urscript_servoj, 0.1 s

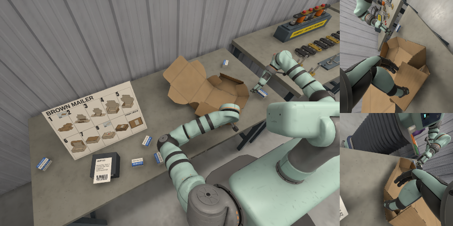R joints 37 68 -15 70 152 -123 -74, 473 -437 109, 25 12 -96, -40 92 1, 52, tips 13 6 104, 18 71 105, 3 71 105. L joints 70 14 -61 111 64 -106 58, 407 -118 137, 33 16 -93, -43 90 0, 52, tips 12 -7 104, 18 -71 105, 4 -71 105. Torso joints 233. Base. Camera 75 335 896, 50 -24 -83, -46 -89 -2
servoj([0.6417, 1.1873, -0.2607, 1.2152, 2.6460, -2.1390, -1.2863]) # right
rq_move(90) # right
set_thumb([0.013, 0.006, 0.104]) # right
set_index([0.018, 0.071, 0.105]) # right
set_middle([0.003, 0.071, 0.105]) # right
servoj([1.2301, 0.2417, -1.0619, 1.9374, 1.1187, -1.8549, 1.0063]) # left
rq_move(91) # left
set_thumb([0.012, -0.007, 0.104]) # left
set_index([0.018, -0.071, 0.105]) # left
set_middle([0.004, -0.071, 0.105]) # left
set_torso([0.233])
set_base([0.000, 0.000, 0.0000])

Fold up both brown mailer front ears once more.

servoj([0.6424, 1.1758, -0.2516, 1.2445, 2.6502, -2.1433, -1.3117]) # right
rq_move(91) # right
set_thumb([0.013, 0.007, 0.104]) # right
servoj([1.2377, 0.0966, -1.1198, 1.8525, 1.0563, -1.9081, 1.1359]) # left
rq_move(89) # left
set_base([0.000, 0.000, 0.0001])
